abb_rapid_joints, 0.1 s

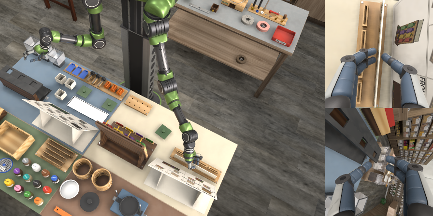R joints 40 -6 126 0 -100 0, 443 -525 1058, 66 -55 -50, 38 -32 87, 32, tips 0 -25 145, 12 23 146, -12 24 147. L joints 54 29 53 29 -40 101, 476 767 870, 0 47 -88, 100 0 0, 11, tips 0 15 145, 12 -14 146, -12 -13 146. Torso joints 726. Base. Camera 1132 732 2602, -46 -17 -87, -48 88 8
T_ROB_R: MoveAbsJ [40.4,-5.6,126.0,0.4,-100.4,-0.3], vmax, fine, tool0;
T_ROB_R: g_MoveTo 31.6;
T_ROB_R: Set_thumb [0.0,-25.1,145.3];
T_ROB_R: Set_index [11.5,23.4,146.1];
T_ROB_R: Set_middle [-11.5,23.8,146.8];
T_ROB_L: MoveAbsJ [53.8,28.7,52.7,28.7,-39.9,100.6], vmax, fine, tool0;
T_ROB_L: g_MoveTo 11.0;
T_ROB_L: Set_thumb [0.0,14.6,145.1];
T_ROB_L: Set_index [11.5,-13.9,146.3];
T_ROB_L: Set_middle [-11.5,-13.1,146.4];
Set_torso [725.8];
Set_base [0.0,0.0,0.0];

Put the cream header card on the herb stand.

T_ROB_R: g_MoveTo 31.8;
T_ROB_R: Set_thumb [0.0,-24.6,145.8];
T_ROB_R: Set_index [11.5,23.5,146.1];
T_ROB_R: Set_middle [-11.5,23.7,146.9];
T_ROB_L: g_MoveTo 3.8;
T_ROB_L: Set_thumb [0.0,10.6,145.1];
T_ROB_L: Set_index [11.5,-9.9,146.3];
T_ROB_L: Set_middle [-11.5,-8.1,146.4];
Set_base [0.0,0.1,0.0];
